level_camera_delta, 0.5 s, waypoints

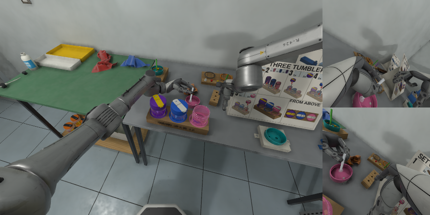R 308 493 489, 0 100 0, 25 0 97, 96, tips 9 -7 134, 25 100 138, 7 110 135, -11 43 72. L 165 514 576, 86 16 -48, -49 3 -87, 5, tips 17 -40 135, 25 -61 136, 7 -61 135, -11 -45 64. Base. Camera 606, 0 75 66, 100 0 0

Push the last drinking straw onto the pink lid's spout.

R500500500500500500501t500500500i500505499r500500500 L500497500500500500495t499493498i499502499m500502499r500500500 B500500500
